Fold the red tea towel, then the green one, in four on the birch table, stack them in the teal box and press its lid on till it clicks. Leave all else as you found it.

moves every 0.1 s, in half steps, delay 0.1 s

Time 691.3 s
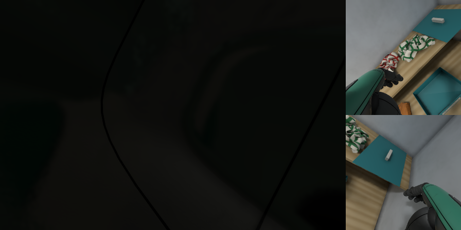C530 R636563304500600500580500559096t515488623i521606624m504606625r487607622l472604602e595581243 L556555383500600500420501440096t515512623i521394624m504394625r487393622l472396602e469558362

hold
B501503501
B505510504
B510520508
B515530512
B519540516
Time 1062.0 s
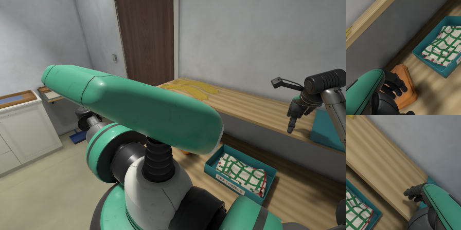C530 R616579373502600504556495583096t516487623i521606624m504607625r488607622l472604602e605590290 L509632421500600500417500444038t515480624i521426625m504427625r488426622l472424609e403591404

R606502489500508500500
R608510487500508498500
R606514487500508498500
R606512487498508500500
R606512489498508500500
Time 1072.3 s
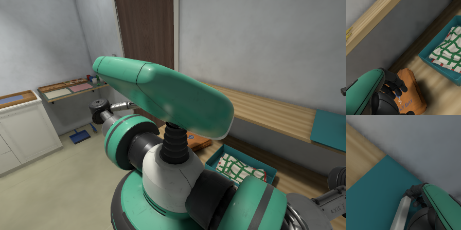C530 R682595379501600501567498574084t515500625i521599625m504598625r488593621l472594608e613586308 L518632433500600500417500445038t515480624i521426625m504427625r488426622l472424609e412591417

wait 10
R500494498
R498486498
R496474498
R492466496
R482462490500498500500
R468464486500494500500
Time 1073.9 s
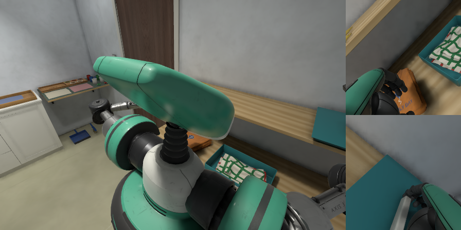C530 R681589378501600501567498574084t515500625i521599625m504598625r488593621l472594608e613583308 L518632433500600500417500445038t515480624i521426625m504427625r488426622l472424609e412591417

R452472479500490500500
R434482473500488500500
R420488469500486500500
R410492469500482502500e509532442
R408496473500478502500e507524448
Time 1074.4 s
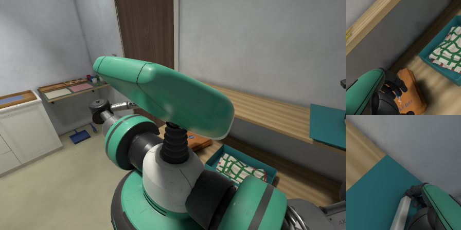C530 R664584372502600502559497581084t514500625i521599625m504598625r488592621l472594608e616591295 L518632433500600500417500445038t515480624i521426625m504427625r488426622l472424609e412591417

R410496477498474502500
R414498485498470502500t503533498i498478501m501489500
R418498493500466502500
R422498499500464504500
R422498501498462504500
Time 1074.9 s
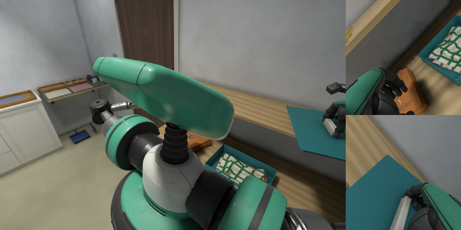C530 R642583368502600502536497593084t515499625i520598625m504598625r488592621l472594608e616596288 L518632433500600500417500445038t515480624i521426625m504427625r488426622l472424609e412591417

R422500501498460502500
R422500503500460500500
R422498503500462502500
R422498501500462502500t500533498
R422498501500460502500e500496498
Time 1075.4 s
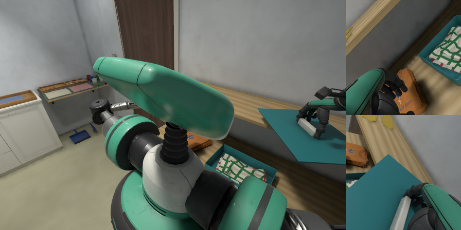C530 R621583368501600502501498600084t516499625i520598625m504598625r488592621l472594608e616599289 L518632433500600500417500445038t515480624i521426625m504427625r488426622l472424609e412591417

R422498501500460502500e500490496
R422498503500462502500e500496510
R424502505500462502500
R428504511500462502500
R430504517500462502500
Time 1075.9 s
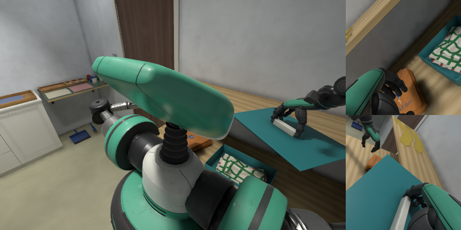C530 R600584369500600502466498594084t515499624i520598625m504598625r488592621l472594608e616598292 L518633433500600500417500445038t515480624i521426625m504427625r488426622l472424609e412591417

R432506521500462500500
R436510523500462500500
R440514523500464502500
R444522523500468502500
R454538519500474500500
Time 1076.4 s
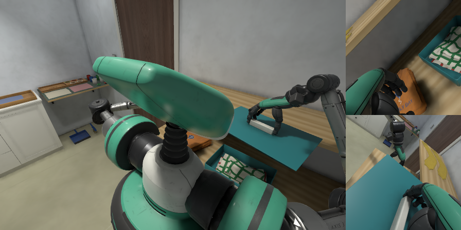C530 R583587375499600502436498577084t515499624i520598625m504598625r488592621l472594608e613601304 L518632433500600500417500445038t515480624i521426625m504427625r488426622l472424609e412591417

R466556516500480500500
R478578510
R488594508500496502500
R494602504
R494604504
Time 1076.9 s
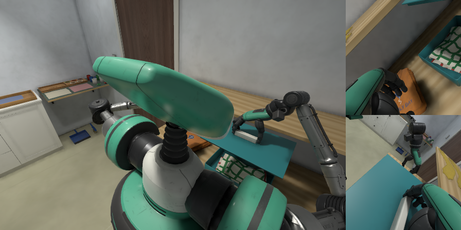C530 R576607379499600501427498568084t514499624i520598625m504598625r488592621l472594608e611613301 L518632433500600500417500445038t515480624i521426625m504427625r488426622l472424609e412591417

R494604504
R494604506
R496602506
R498598506
R502590508
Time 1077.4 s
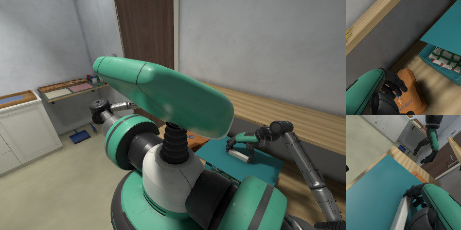C530 R575636380499600501427498569084t514499624i520598625m504598625r488592621l472594608e608626291 L518632433500600500417500445038t515480624i521426625m504427625r488426622l472424609e412591417

R506582510
R508576512
R510568514
R512558512
R512548510
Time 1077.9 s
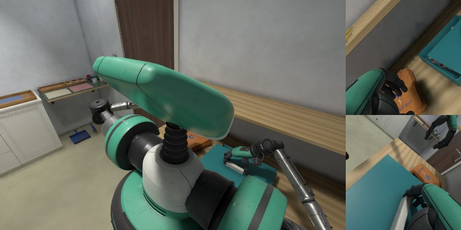C530 R577657383499600501427499569084t514499624i520598625m504598625r488592621l472594608e604632289 L518632433500600500417500445038t515480624i521426625m504427625r488426622l472424609e412591417

R506534508
R504520506
R502510502
hold
hold
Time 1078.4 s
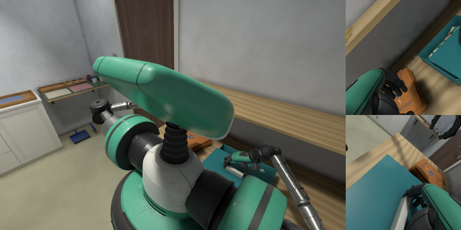C530 R578664385499600501427499568084t514499624i520598625m504598625r488592621l472594608e603634289 L518632433500600500417500445038t515480624i521426625m504427625r488426622l472424609e412591417

hold
hold
R504498506
R510500512502500500500
R518504520
R524506528502500498500
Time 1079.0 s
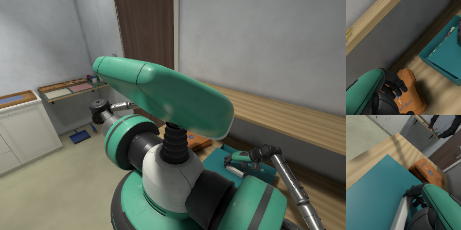C530 R581665387499600502427498569084t514499624i520598625m504598625r488592621l472594608e603634291 L518632433500600500417500445038t515480624i521426625m504427625r488426622l472424609e412591417

R528508534
R534508538
R534508538502500498500
R530506536i499477502m502489500
R528504532
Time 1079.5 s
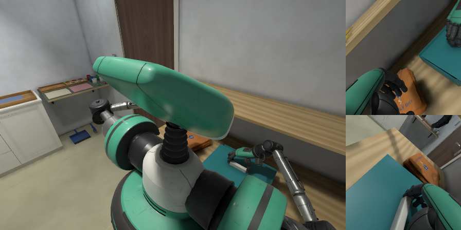C530 R589667397500600503427498568084t514499624i520598625m504598625r488592621l472594608e602633300 L518632433500600500417500445038t515480624i521426625m504427625r488426622l472424609e412591417

R526502528
R522502524
R520502520
R514500516
R510498510
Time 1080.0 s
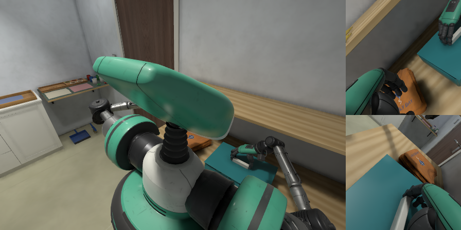C530 R595668403500600503427498568084t514499624i521598625m504598625r488592621l472594608e601632307 L518632433500600500417500445038t515480624i521426625m504427625r488426622l472424609e412591417

hold
hold
hold
R500498500500502500500
R500500500
hold
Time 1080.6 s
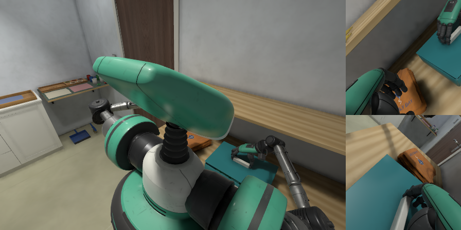C530 R595668404500600503428498569084t514499624i521598625m504598625r488592621l472594608e601632307 L518632433500600500417500445038t515480624i521426625m504427625r488426622l472424609e412591417

R498502498
R498502498498502500500
R500504500t502533499m500489500
R500506500
R500508500
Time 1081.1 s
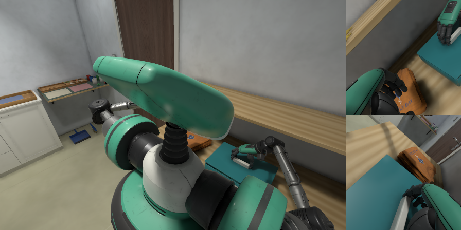C530 R595670404500600502428499570084t514499624i521598625m504598625r488592621l472594608e601632307 L518632433500600500417500445038t515480624i521426625m504427625r488426622l472424609e412591417

R500510498
R500510498
R500508500
R500506500
R500504500
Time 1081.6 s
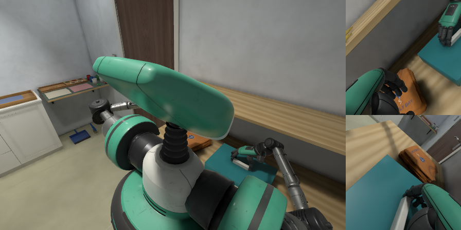C530 R595672404500600502428499570084t514499625i521598625m504598625r488592621l472594608e600633307 L518632433500600500417500445038t515480624i521426625m504427625r488426622l472424609e412591417

R500502500
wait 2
R500504500
hold
R500508500
R500510500
R500514500
R500518500
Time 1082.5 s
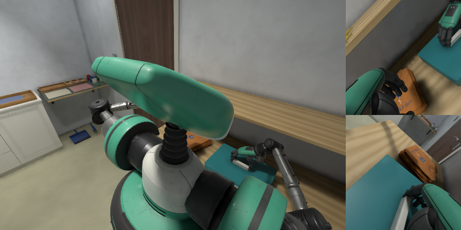C530 R595673404500600502428498570084t514499624i521598625m504598625r488592621l472594608e600633307 L518632432500600500417500445038t515480624i521426625m504427625r488426622l472424609e412591417

R500520500
R500524500
R500526500t502535498i500480502m500491500
hold
hold
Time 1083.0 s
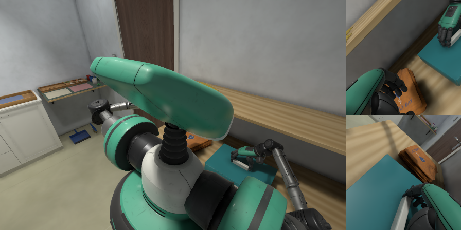C530 R595673404500600503429498570084t515499624i521598625m503597625r488592621l472594608e600633307 L518632432500600500417500445038t515480624i521426625m504427625r488426622l472424609e412591417

hold
hold
R498524500
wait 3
R498520500
R498516500
R498512500
R498506500
R498500500
R498494500
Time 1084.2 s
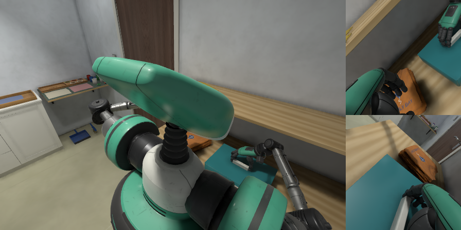C530 R595673404500600502429499570084t515499624i521598625m503597625r488592621l472594608e600633307 L518632433500600500417500445038t515480624i521426625m504427625r488426622l472424609e412591417

R498490500
R498486500
R500482500
R500484500
R500488500t503533498i497476502m502498500
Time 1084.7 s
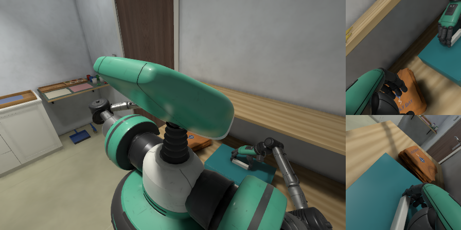C530 R595671404500600502428499570080t514501625i523600625m503592625r488592621l472594608e600632307 L518632433500600500417500444038t515480624i521426625m504427625r488426622l472424609e412591417

hold
hold
hold
hold
hold
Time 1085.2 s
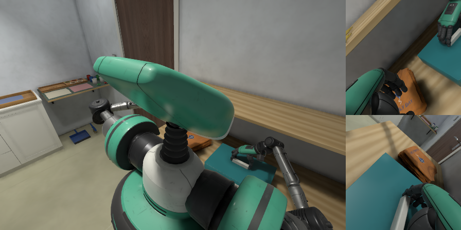C530 R595671404500600502428499570080t514501625i523600625m503593625r488592621l472594608e600632307 L518632433500600500417500445038t515480624i521426625m504427625r488426622l472424609e412591417

hold
Rt504533498
hold
hold
R500496498
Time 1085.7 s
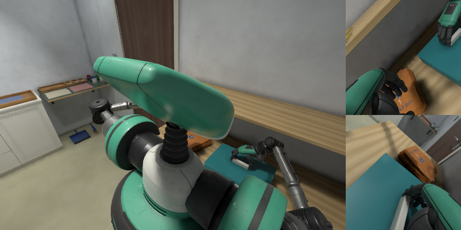C530 R595671404500600502428499570080t514501625i523600625m503593625r488592621l472594608e600632307 L518632433500600500417500445038t515480624i521426625m504427625r488426622l472424609e412591417

R500498498
R498502498
R498504500
R498504500
R500502500t504533498i496475501
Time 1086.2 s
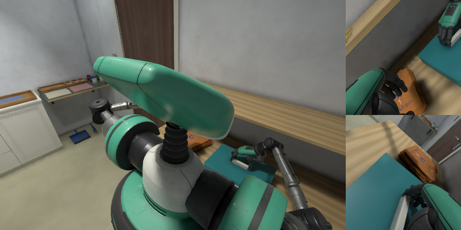C530 R595672404500600502428499570080t515501625i523600625m503593625r488592621l472594608e600633307 L518632433500600500417500445038t515480624i521426625m504427625r488426622l472424609e412591417

hold
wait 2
R500498498t502516500i498487502m501499500
Rt499500500i500500501m501500500
Rt500499500i500501500m500501500r500501500l500501500
Rt500498500i500501500m500502500r500502500l500502499
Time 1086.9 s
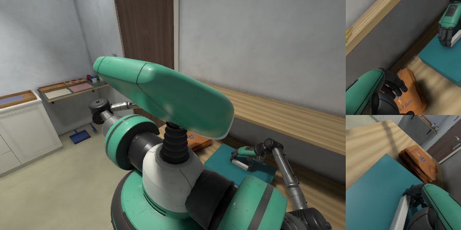C530 R595673404500600502428499570084t515499625i523603624m502593625r488593621l472594608e600633307 L518632433500600500417500445038t515480624i521426625m504427625r488426622l472424609e412591417

Rt500499500i500501500m500503500r500503500l500503499
Rt500498500i500502500m501504500r500504500l500504498
Rt500492499i499504499m501512499r500511500l500507497
Rt500490498i498503499m502514499r500509500l500509495
R498500500t500492499i498501500m502515499
Rm501505500r500504500
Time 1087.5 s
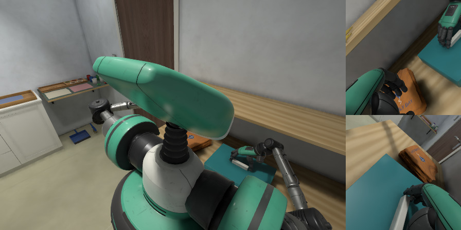C530 R595673404500600502428499570096t515490623i522607623m504606625r488604622l472602603e600633307 L518632433500600500417500445038t515480624i521426625m504427625r488426622l472424609e412591417

Ri500498501m500499501l500501500
Rm500496501r500502500
hold
hold
hold
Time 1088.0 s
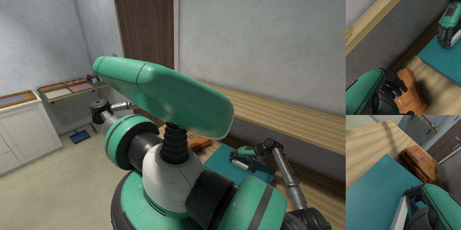C530 R595673404500600502428499570096t515488623i521606624m504607626r488607622l473603603e600633307 L518632433500600500417500445038t515480624i521426625m504427625r488426622l472424609e412591417

hold
Ri500498501
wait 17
Ri500499500
hold
hold
hold
Ri500501500
hold
hold
hold
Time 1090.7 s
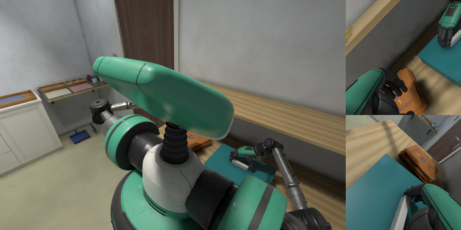C530 R595673404500600502428499570096t515488623i521606624m504607626r488607622l473603603e600633307 L518632433500600500417500445038t515480624i521426625m504427625r488426622l472424609e412591417

hold
Ri500498501
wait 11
R500498500
R500496498
R500492498
R496488494
R490484488
R480486478i500501500
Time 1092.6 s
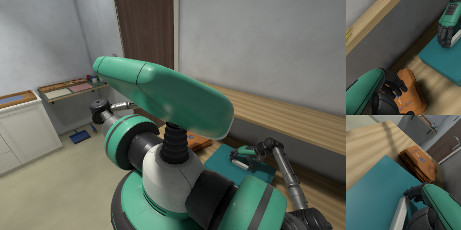C530 R594671403500600502428499570096t515488623i521605624m504607626r488607622l473603603e601633306 L518632433500600500417500445038t515480624i521426625m504427625r488426622l472424609e412591417

R470490468
R463494460
R457494451
R453490445
R449486441500502500500
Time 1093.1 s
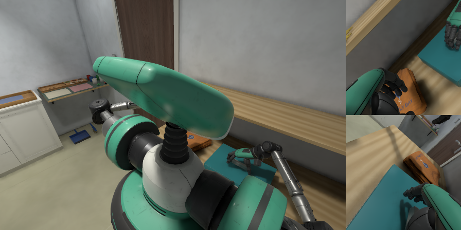C530 R585668393501600502428499570096t515488623i521605625m504607626r488607622l473603603e602635294 L518632433500600500417500445038t515480624i521426625m504427625r488426622l472424609e412591417

R451476441500506502500
R455466441498512502500
R465456446498520502500
R475446450498528502500
R483440454498532502500
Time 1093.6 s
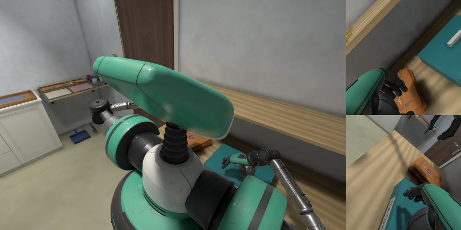C530 R574659378501600502437499578096t515488623i521605625m504607626r488607622l473603603e603632279 L518632433500600500417500445038t515480624i521426625m504427625r488426622l472424609e412591417

R487438456498536502500
R489440460498536500500e512464464
R490448464496530500500
R494458472498524502500
R494472482498516502500
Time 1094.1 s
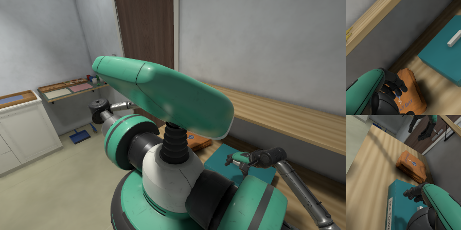C530 R570644367501600501464500593096t515488623i521605625m504607626r488607622l473603603e606624269 L518632433500600500417500445038t515480624i521426625m504427625r488426622l472424609e412591417

R496484490498510500500
hold
hold
hold
hold
